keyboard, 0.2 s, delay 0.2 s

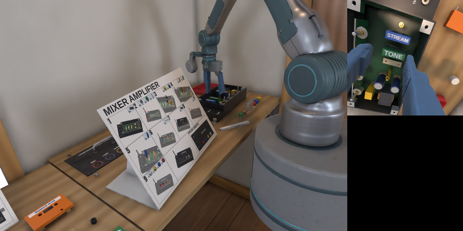R 148 393 1085, 0 100 0, -80 0 60, 58. Base. Camera 1282, -3 43 90, 100 7 0

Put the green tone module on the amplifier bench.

> f12 w1
